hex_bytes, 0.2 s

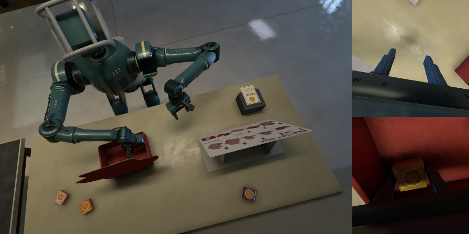R -306 938 202, 0 100 -2, -95 0 -31, 64. L -48 815 341, 10 99 -13, -80 0 -60, 60. Base. Camera 962, -9 93 37, 100 10 0

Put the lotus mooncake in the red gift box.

8107F06678008008005BE80080080080080080074A800800800
